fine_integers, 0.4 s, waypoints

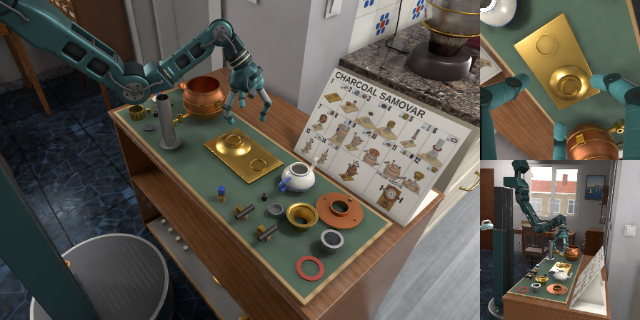R 542 -240 195, 0 0 -100, -49 87 0, 87, tips 0 -52 153, 45 26 153, -45 26 153. Base. Camera -19 -886 778, 48 57 -67, 77 -64 0
54179,-23967,19458,7988,-30358,-24,8720,0,-5210,15277,4483,2588,15282,-4489,2592,15281,0,0,0

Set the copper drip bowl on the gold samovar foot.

54156,-23959,10641,7987,-30357,-26,8799,0,-5209,15282,4488,2649,15284,-4494,2652,15283,2,0,3
